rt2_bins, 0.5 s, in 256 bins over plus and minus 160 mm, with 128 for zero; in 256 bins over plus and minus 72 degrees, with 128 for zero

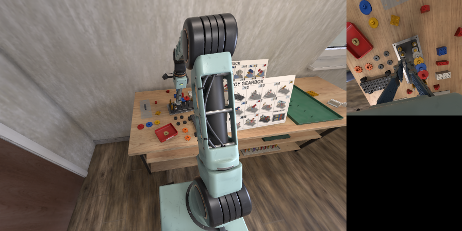R 578 9 103, 0 0 -100, 100 5 0, 10. Base. Head -8 48. Camera -2 124 604, 66 -9 -74, -14 -99 0

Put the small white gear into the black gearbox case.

0 128 128 125 128 128 128 255 128 128 128 128 128
